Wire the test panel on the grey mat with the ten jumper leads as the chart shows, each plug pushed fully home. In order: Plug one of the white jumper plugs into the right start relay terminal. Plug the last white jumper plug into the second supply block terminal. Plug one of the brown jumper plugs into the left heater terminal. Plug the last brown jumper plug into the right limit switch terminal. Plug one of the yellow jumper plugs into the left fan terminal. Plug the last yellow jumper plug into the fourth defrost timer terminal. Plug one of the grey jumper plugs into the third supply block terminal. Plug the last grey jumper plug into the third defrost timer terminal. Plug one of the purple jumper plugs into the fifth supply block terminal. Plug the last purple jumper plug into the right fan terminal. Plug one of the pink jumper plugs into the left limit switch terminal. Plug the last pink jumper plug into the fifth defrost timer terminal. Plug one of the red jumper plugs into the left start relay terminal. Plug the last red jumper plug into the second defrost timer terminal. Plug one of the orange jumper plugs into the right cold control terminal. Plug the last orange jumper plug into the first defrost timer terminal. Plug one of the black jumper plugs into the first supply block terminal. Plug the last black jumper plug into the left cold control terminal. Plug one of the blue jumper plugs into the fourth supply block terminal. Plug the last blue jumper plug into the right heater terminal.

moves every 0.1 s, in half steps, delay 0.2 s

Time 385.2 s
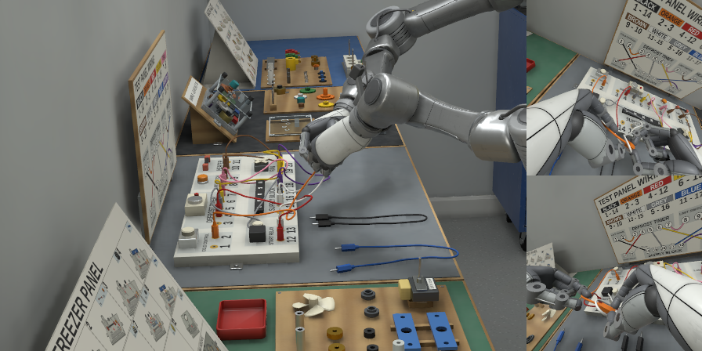C520 R523647677504557418400501496000t518540623i519561623m507549568r489547560e575604801 L524638664497558581585459533011t515469634i516430635m507453580r489456571e602598560

Rt501512495
R500498500t501512495 L501500503
hold
L501498503
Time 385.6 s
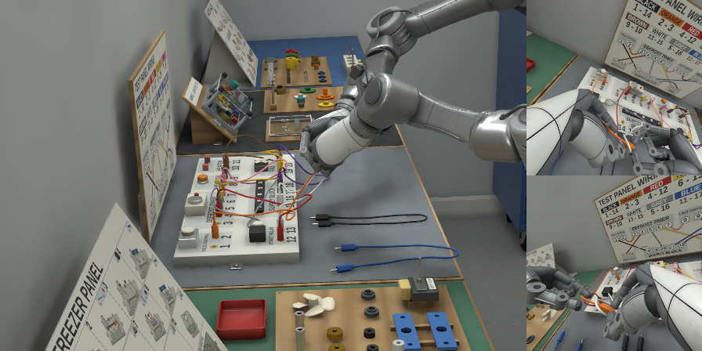C520 R523647677503557418400500496000t518540623i519561624m507549568r489547560e575605801 L524638664497558581585459532011t515469634i516430635m507453580r489456571e602598560

hold
hold
R503494503489500500500
R503490508480500501500
R503488514477500500500t502513495i502489495e553572512
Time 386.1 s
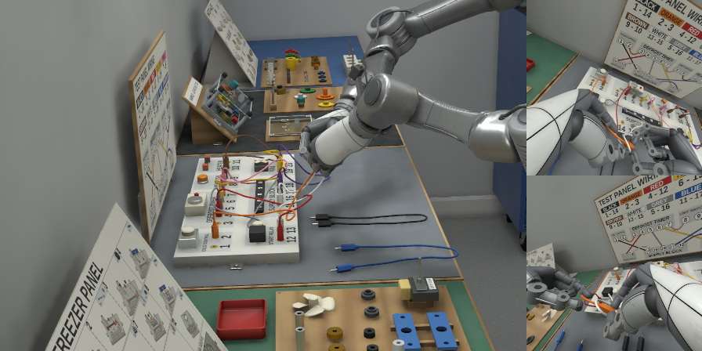C520 R523647677503557418400500496000t518540623i519561624m507549568r489547560e575605801 L524638664497558581585459532011t515469634i516430635m507453580r489456571e602599560

R503486520477500500500t501515494i502487493
R503484527478502500500t502517493i503485492
R501484530482502502500t502520491i503483490
R502486533487500501500t502518492i501484491
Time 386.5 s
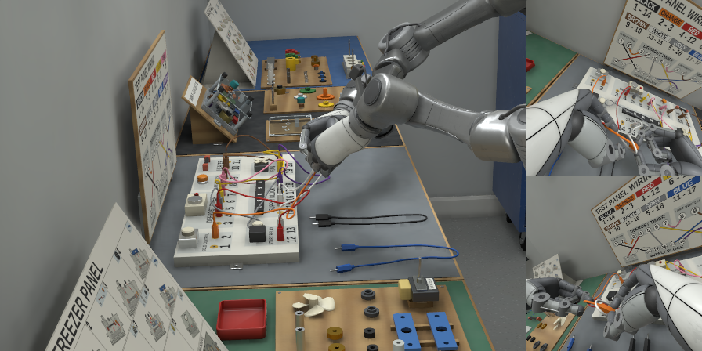C520 R523644679504544410400500496000t518540623i519561624m507549568r489547560e584617804 L524638664497558581585459532011t515469634i516430635m507453580r489456571e602598560

R503488536489500500500t502516493i497487493
R504490540t501513494i497488494
R503492542t501511495i497490495
R503498542503500499500t501511495
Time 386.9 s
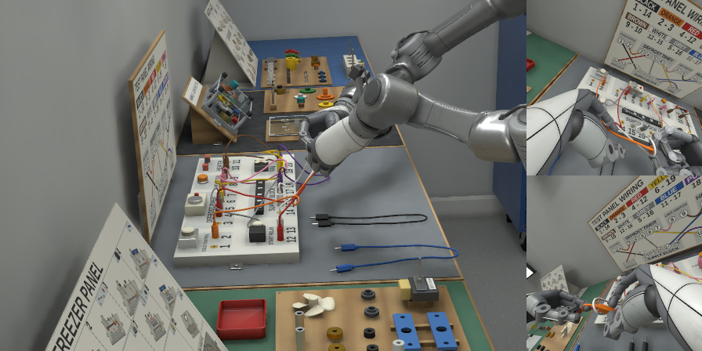C520 R523641685503535406400500496000t518541623i524560624m507549568r489547560e592622808 L524638664497558581585459532011t515469634i516431635m507453580r489456571e602599561

R503502537509500499500t501512495i502489494
R501504530515500501500t501512495
R502506522519498501500t501513494i503488493
R502506516522498500500t500513494e465434514
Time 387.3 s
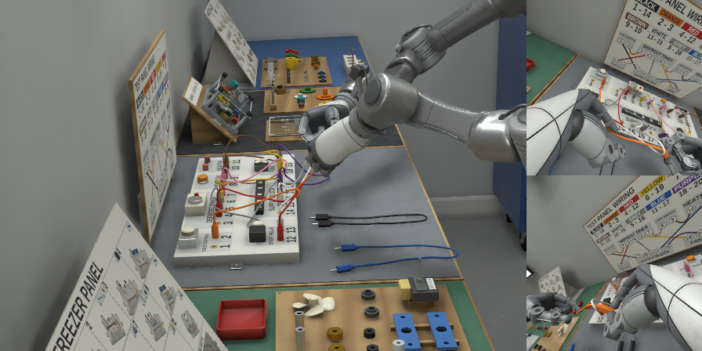C520 R523641694503537407400500497000t518541623i519561624m507549568r489547560e595618815 L524638664497558581585459532011t515469634i517431635m507453580r489456571e602599561

R503506510521500502500t500515493i502486492e461434506
R502502505515500501500t501517493i502484491e474456501
Rt500519491i503482489
Rt500518492i504483490
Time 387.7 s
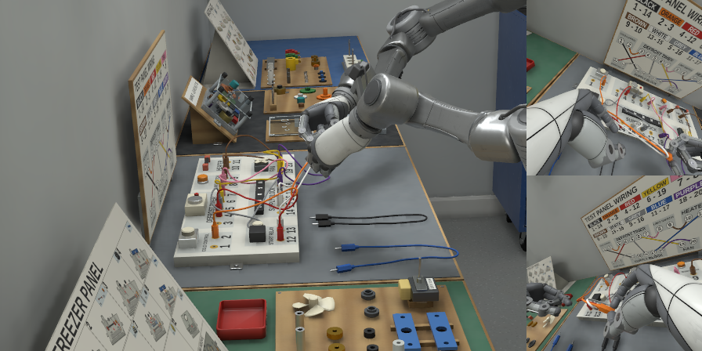C520 R524643698503550414400500496000t518541623i519561624m507549568r489547560e589606818 L524638664497558581585459532011t515469634i516430635m507453580r489456571e602599560

Rt499512495i502488494
R502498501t498512495i502489494 L503496503t500502500i500498500
Rt498512495 L503488510
Rt498512495 L502478518
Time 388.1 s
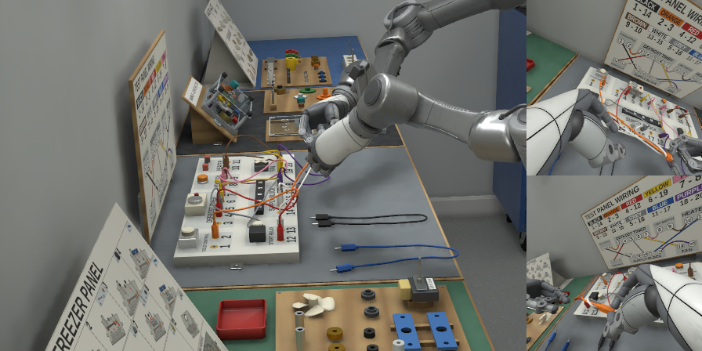C520 R524643698503553415400500496000t518540623i519561624m507549568r489547560e588604818 L524638664497558581585459532011t515469634i516430635m507453580r489456571e602598561

Rt498512495 L501470537496500500500
Rt497512495 L502468556493500502500
Rt497511495 L502472574493500502500
Rt497511495 L502480578494500500500
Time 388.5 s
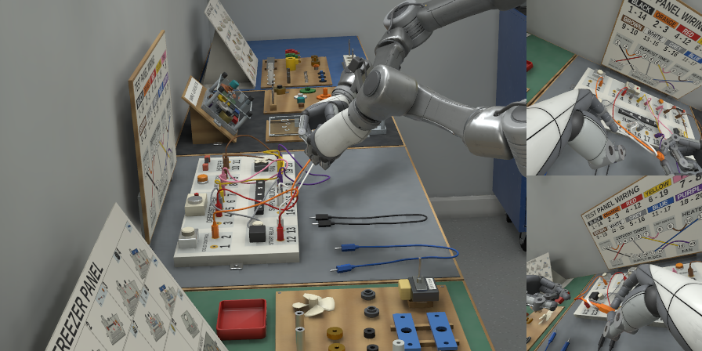C520 R524643698503553415400500496000t518540623i519561624m507549568r489547560e588604818 L523634668497559581585460533014t515471634i517429635m507453580r489456571e598598563

Rt496512495 L501494565496500500500e450512552
Rt496512495 L502506546497500501500
Rt496512495 L504518534
Rt496512495 L504524529
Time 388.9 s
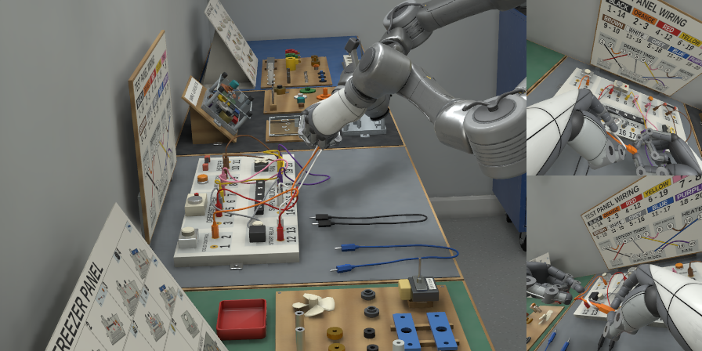C520 R523643698503553415400500496000t518540623i519561624m507549568r489547560e588604818 L523630682497562578586461534014t515471634i517429635m507453580r489456571e587601574

Rt496512495 L505530526
Rt496512495 L506528524
Rt496512495 L505522519
Rt496512495 L503516514
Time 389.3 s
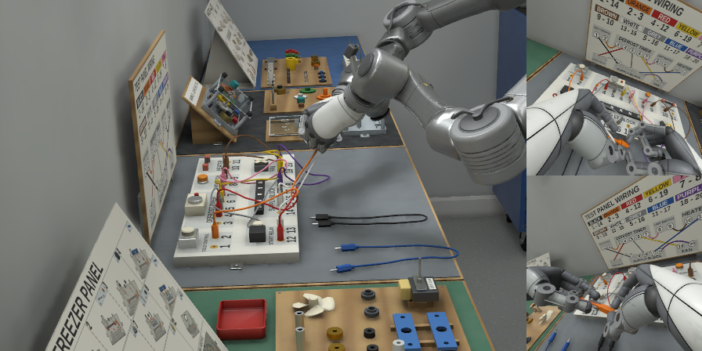C520 R524643698503553415400500496000t518540623i519561624m507549568r489547560e588604818 L523636690497563578586462535014t515471634i517429635m507453580r489456571e584607580

Rt496512495 L503508508
Rt496512495
Rt496512495
Rt496512495 Lm499500500
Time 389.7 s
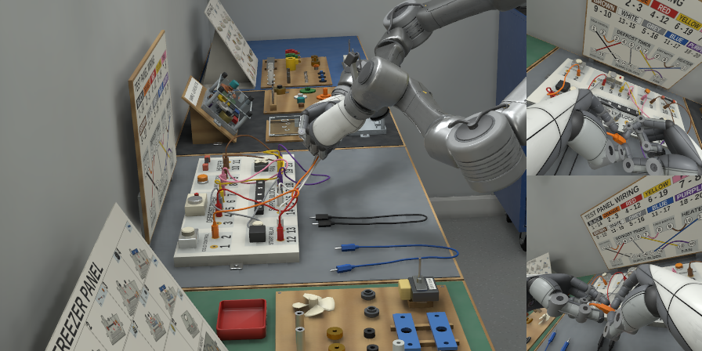C520 R523643698503553415400500496000t518540623i519561624m507549568r489547560e588604818 L524640693497563578586462535014t515471634i517429635m507453580r489456571e584610583

Rt496512495 Lt500498500i499501500
Rt496512495 Lt501495500i500505500
Rt496512495
Rt496512495 Lt501496500i501505500
Rt496512495 Lt501496500i501505500
Rt496512495 Li500505500
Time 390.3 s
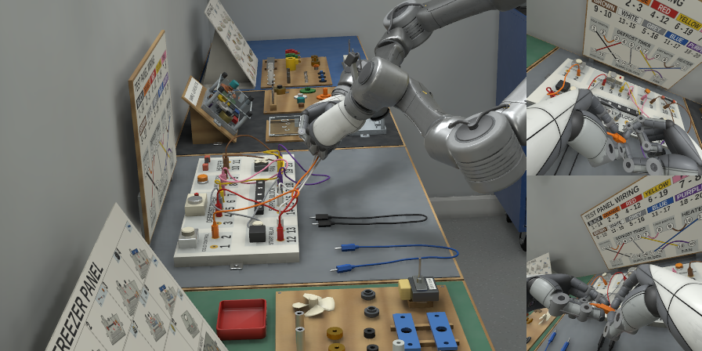C520 R523643698503553415400500496000t518540623i519561624m507549568r489547560e588604818 L524640693496563578586462535008t516467634i517432636m506453580r489456571e584611583

Rt496512495 Lt501496500i500505500m501500500
Rt496512495 Lt501496500i500501500
Rt496512495 Lt500494498i501508497
Rt496512495 Lt502479492i504523491m500500497r500500497
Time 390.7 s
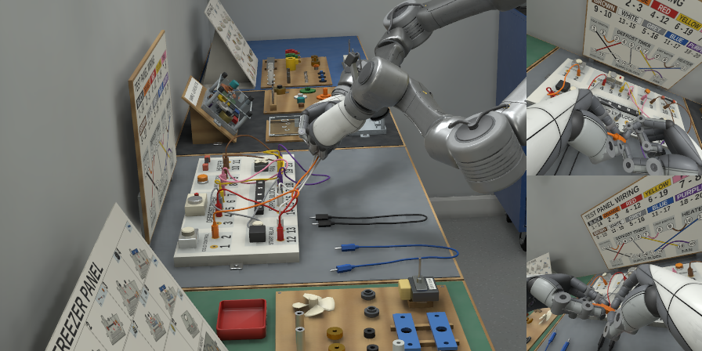C520 R524643698503553415400500496000t518540623i519561624m507549568r489547560e588604818 L524640693496563578586462535002t516463634i517437636m506453580r489456571e584611583

Rt496512495 Lt504467485i507534483
Rt496512495 Lt504464482i507537479m500500497r500500497
Rt496512495 Lt505464482m500500497r500500497
Rt496512495 L504498501t504464482i507536480m500500497r500500497
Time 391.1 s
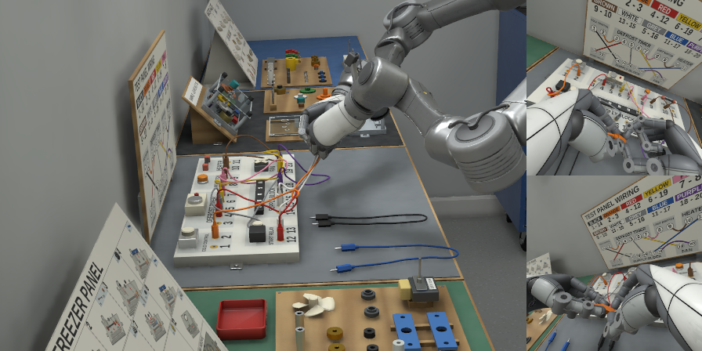C520 R524643698503553415400500496000t518540623i519560624m507549568r489547560e588604818 L524640693496563578586462535000t517461634i518439635m507453577r489456569e584611583

Rt496512495 Lt504464483m500500497r500500497
Rt496512495 Lt504464482m500500497r500499497
Rt496512495 Lt504464482i507537479m500500497r500499497
Rt496512495 Lt504464482m500500497r500499497
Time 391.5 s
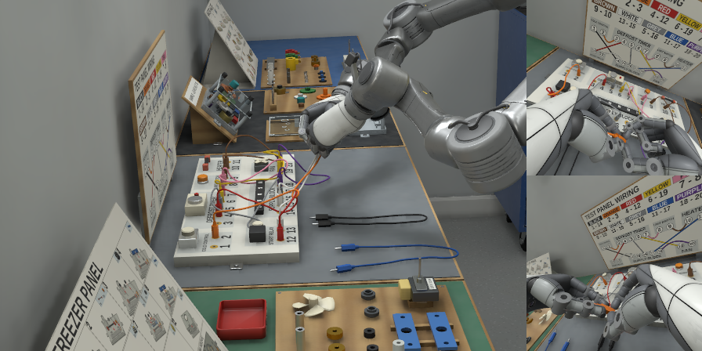C520 R524643698503553415400500496000t518540623i519560624m507549568r489547560e588604818 L524640693496563578586462535000t517460634i518439636m507453574r489456565e584611583

Rt497512495 Lt504464482m500500497
Rt498509496i502492496 Lt504464482m500500497r500499498
Rt499503499i501497499 Lt504464482m500499498
Rt500499500i500501500 Lt504464482m500499498r500499499
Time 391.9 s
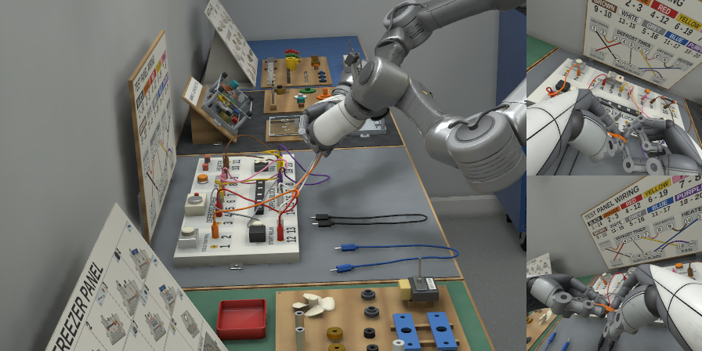C520 R524643698503553415400500496000t518540623i519560624m507549568r489547560e588604818 L524640693496563578586462535000t517460634i518439636m507452570r489455561e584611583

Lt504464482
Ri499501500 Lt504464482
Rt500499500i500501500 L502498501t504464482
Rt500497500i500504500 Lt504464482
Rt499493499i499508500m500499504r500499503 Lt504464482
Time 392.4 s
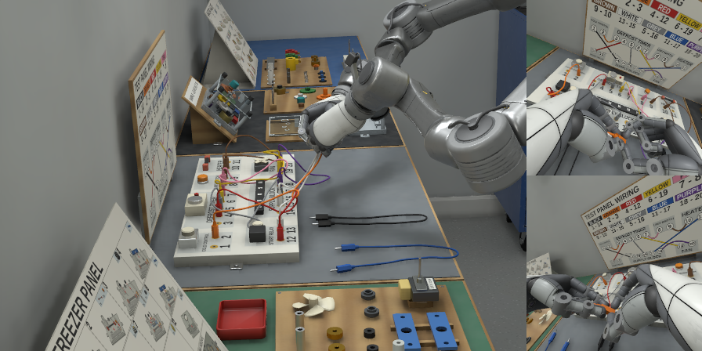C520 R524643698503553415400500496001t518538623i519562624m507549568r489547560e588603818 L524640693496563578586462535000t517460634i518439636m507451568r489454560e584611583

Rt499491499i499509500m500498507r500499506 Lt504464482
Rt499495499i499505500m500498508r500499506 Lt504464482
Rt500499500m500500506r500499506 Lt504464482
Rm500500505r500498505 Lt504464482
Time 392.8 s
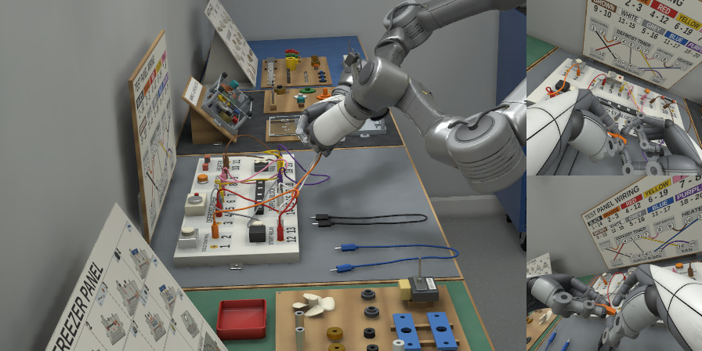C520 R523643698503553415400500496011t517532623i518569624m507548572r489546563e588604818 L524640693496563578586462535000t517460634i518439636m507451568r489454560e584611583

R502498501 Lt504464482
R503496510r500499502 L503496497t504464482
R503492520m500500501 L502494494498500499500t504464482
R502484539 L497486492496502500500t504464482
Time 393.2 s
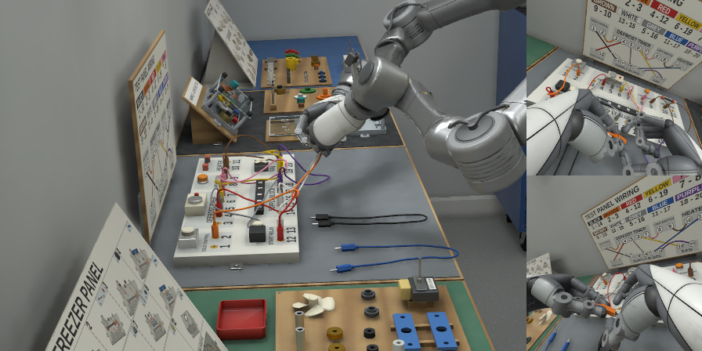C520 R523643698503553415400500496012t516530622i518571624m507547578r489544570e588604818 L524640693496563578586462535000t517460634i518439636m507451568r489454560e584611583

R499480553 L490476488492504499500t504464482
R498488538504494500500 L475474482486506497500t504464482
R500498511508484501500 L457476477480510497500t504464482e462432505
R497506490515472501500 L440482473475514497500t504464482e456424513
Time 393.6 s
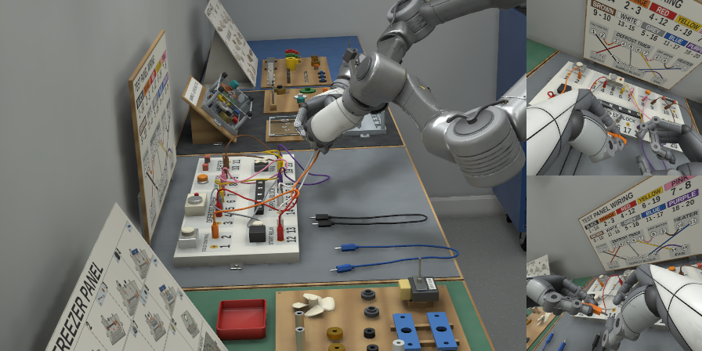C520 R523640706503553415400500496012t516530623i518571624m507547580r489543571e591600824 L523637691498565576586462535000t517460634i518439636m507451568r489454560e583607582

R496508481520464503500 L428486470471516497500t504464482
R496506477524460505500 L423492471468516499500t504464482
R498506478525456507500 L425498473469518503500t504464482
R498506478524454509500 L426502476468520505500t504464482
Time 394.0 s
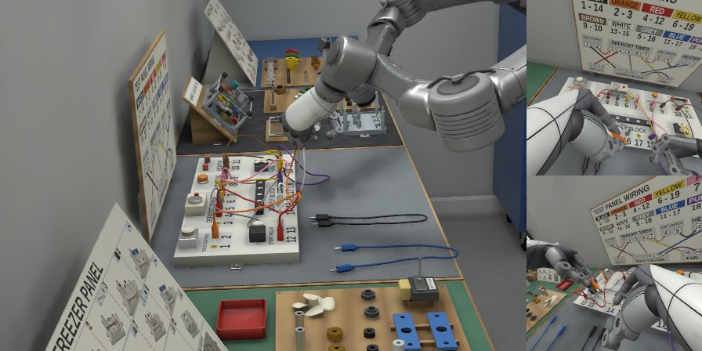C520 R523642706518561423403500478012t516530623i518571624m507547580r489543571e584588821 L510634685506577563588466533000t517460634i518439636m507451568r489454560e574592584

R500506478524456511500 L428510476467518507500t504464482
R500506478523456513500 L427516478469520509500t504464482
R500508477522456515500e456466430 L429520479470520512500t504464482e472484551
R501510475520454516500e462478432 L433526479469520514500t504464482e473488554
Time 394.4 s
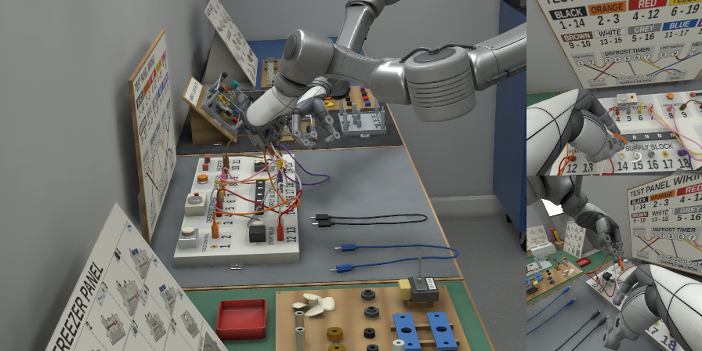C520 R523645701535574443415500447012t516530623i518571624m507547580r489543571e571571809 L494636679513590542593475526000t517460634i518439636m507451567r489454560e567583593

R502512477517454517500 L438532483471522515500t504464482
R503510475516456519500 L444538485473522515500t504464482
R503510475516456521500 L452542486475522516500t504464482
R504512478513456522500 L466540489478518517500t504464482
